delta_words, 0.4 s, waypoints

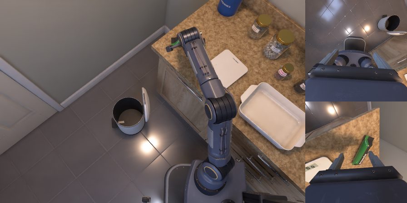R 179 943 613, 7 91 40, -46 -33 83, 78. L -9 785 -134, 0 100 0, 5 0 100, 110. Camera 1968, 2 95 32, 100 -2 0

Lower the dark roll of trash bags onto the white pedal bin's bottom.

R right 76 down 9 away 52 tipnear 10 cw 14 tipleft 23 L near 1
